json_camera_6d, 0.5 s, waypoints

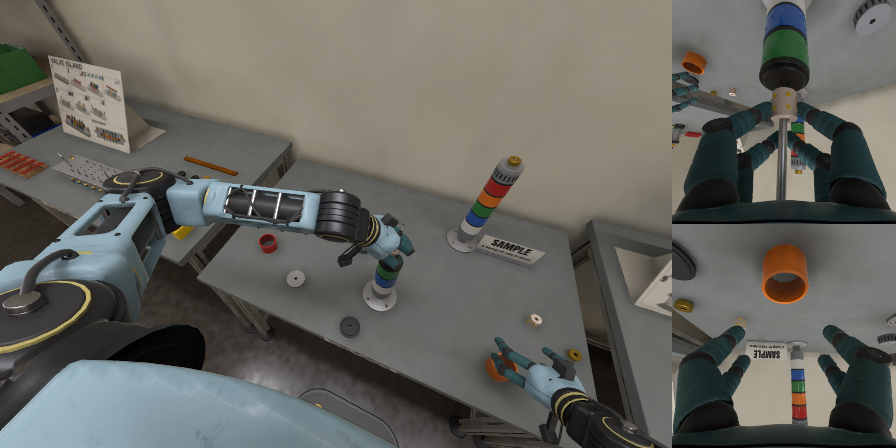R 403 284 546, 15 -8 99, -98 -17 14, 80, tips 19 -48 131, 19 48 131, -19 48 131, -19 -48 131. L 139 49 555, 62 27 74, -40 -70 59, 19, tips 18 17 131, 19 -18 130, -19 -6 130, -19 5 130. Base. Camera 713, 0 -63 -78
{"right": {"position": [0.403, 0.284, 0.546], "rotation": [-0.155, 0.983, 0.099, -0.976, -0.168, 0.136], "gripper": 0.080, "thumb": [0.019, -0.048, 0.131], "index": [0.019, 0.048, 0.131], "middle": [-0.019, 0.048, 0.131], "ring": [-0.019, -0.048, 0.131]}, "left": {"position": [0.139, 0.049, 0.555], "rotation": [-0.674, 0.663, 0.325, -0.402, -0.699, 0.592], "gripper": 0.019, "thumb": [0.018, 0.017, 0.131], "index": [0.019, -0.018, 0.130], "middle": [-0.019, -0.006, 0.130], "ring": [-0.019, 0.005, 0.130]}, "base": [0.000, 0.000, 0.000]}

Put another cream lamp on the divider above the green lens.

{"right": {"position": [0.403, 0.284, 0.546], "rotation": [-0.155, 0.983, 0.099, -0.976, -0.167, 0.136], "gripper": 0.080, "thumb": [0.019, -0.049, 0.131], "index": [0.019, 0.049, 0.131], "middle": [-0.019, 0.048, 0.132], "ring": [-0.019, -0.047, 0.132]}, "left": {"position": [0.139, 0.054, 0.560], "rotation": [-0.674, 0.663, 0.325, -0.402, -0.698, 0.592], "gripper": 0.004, "thumb": [0.018, 0.005, 0.127], "index": [0.019, 0.002, 0.122], "middle": [-0.019, 0.011, 0.121], "ring": [-0.019, -0.011, 0.121]}, "base": [0.000, 0.000, 0.000]}
